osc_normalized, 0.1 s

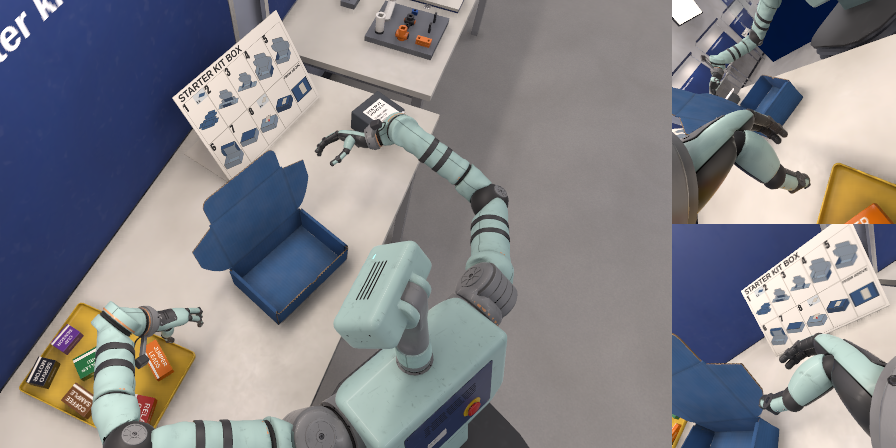R 643 -237 980, -3 96 -29, 97 -4 -25, 50, tips 13 8 105, 18 71 105, 4 71 105. L 506 293 907, 0 -3 -100, 8 100 -3, 57, tips 12 -5 104, 17 -74 105, 3 -74 105. Base. Camera -58 319 2137, 39 -33 -86, -64 -77 0

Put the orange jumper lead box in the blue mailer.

[0.000, 0.000, 0.000, 0.000, 0.000, 0.000, -0.24, 0.000, 0.000, 0.000, 0.000, 0.000, 0.000, 0.000, 0.000, 0.000, 0.026, 0.104, -0.037, 0.000, 0.000, 0.000, -0.41, 0.000, 0.000, 0.000, 0.000, 0.000, 0.000, 0.000, 0.000, 0.000, 0.000, 0.000, 0.000]
